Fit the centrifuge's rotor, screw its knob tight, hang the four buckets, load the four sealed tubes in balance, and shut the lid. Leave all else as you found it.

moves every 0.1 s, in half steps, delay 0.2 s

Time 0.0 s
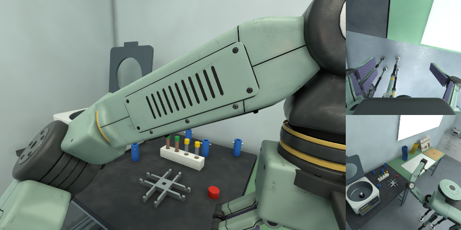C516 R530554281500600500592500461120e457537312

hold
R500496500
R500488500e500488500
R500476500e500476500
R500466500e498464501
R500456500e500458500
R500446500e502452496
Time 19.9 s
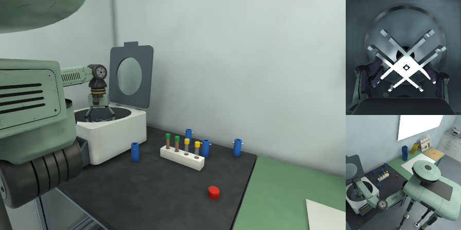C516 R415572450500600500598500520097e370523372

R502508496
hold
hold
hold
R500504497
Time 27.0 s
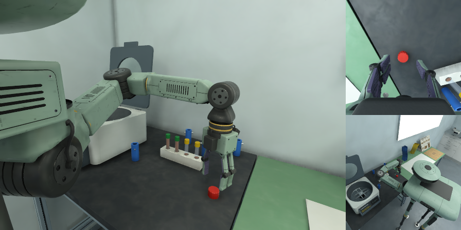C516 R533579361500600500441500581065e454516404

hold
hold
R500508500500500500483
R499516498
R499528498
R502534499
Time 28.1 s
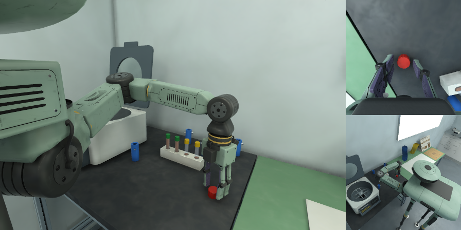C516 R533589361500600500441500581048e455521406

hold
hold
hold
R498500504500500500460
R497500505500500500460
R497500502500500500460
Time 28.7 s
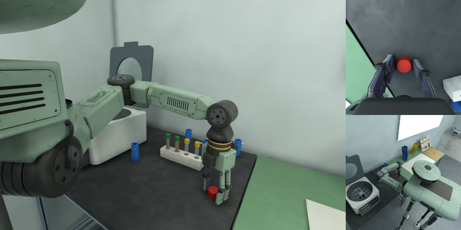C516 R534592361500600500441500581048e455522406

R500500500500500500460
hold
hold
hold
hold
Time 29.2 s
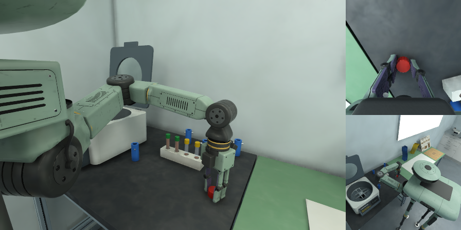C516 R533592362500600500441500581032e455522406

hold
R500484500500496500500
R500464500500492500500
R495442504500488500500
R489432509500486500500
R483428514500480500500
R478430515498472501500
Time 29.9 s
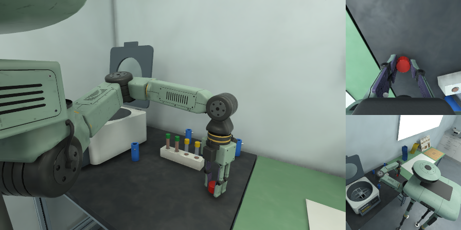C516 R532581363500600500435500576032e452516405

R469432519498466501500
R461438525500464500500e453488499
R457440529500464500500e454510506
R456442532500464503500e453500502
R456446532500464503500
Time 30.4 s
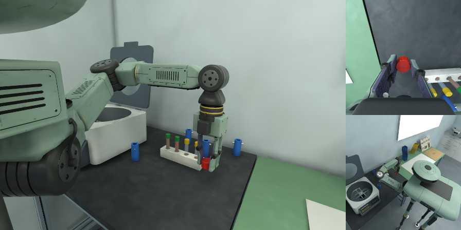C516 R525565367501600500418501557032e441511404

R456448532501464502500
R452458536500464500500
R450472537498464501500
R448484541498464501500
R445488543501462502500
